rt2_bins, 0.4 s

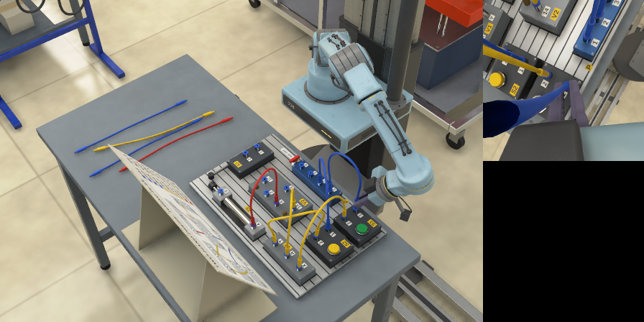R 395 484 85, 40 -51 -76, -79 -62 0, 8. Base. Camera 1201 1160 1398, -37 -56 -74, -80 60 -5

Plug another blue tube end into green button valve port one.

0 128 128 125 128 128 128 255 128 128 128
